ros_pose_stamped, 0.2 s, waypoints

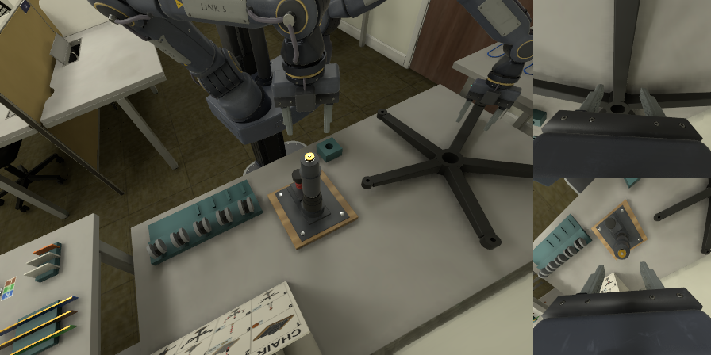R 443 -185 1068, 0 0 -100, 66 75 0, 64. L 576 379 783, 6 -26 -96, 97 24 -1, 66. Base. Camera 737 -421 1426, -56 22 -80, 57 80 -18
right_pose: {position: {x: 0.4434, y: -0.1853, z: 1.0680}, orientation: {x: -0.354, y: -0.935, z: 0.000, w: 0.001}}
right_gripper: {position: 0.0638}
left_pose: {position: {x: 0.5760, y: 0.3792, z: 0.7826}, orientation: {x: 0.609, y: 0.782, z: -0.084, w: 0.104}}
left_gripper: {position: 0.0661}
base: {forward: 0.0000, left: 0.0000, turn_left: 0.000}

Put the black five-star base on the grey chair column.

right_pose: {position: {x: 0.4435, y: -0.1856, z: 1.0680}, orientation: {x: -0.354, y: -0.935, z: -0.001, w: 0.002}}
left_pose: {position: {x: 0.5755, y: 0.3790, z: 0.7757}, orientation: {x: 0.608, y: 0.783, z: -0.082, w: 0.104}}
base: {forward: 0.0001, left: 0.0000, turn_left: 0.000}
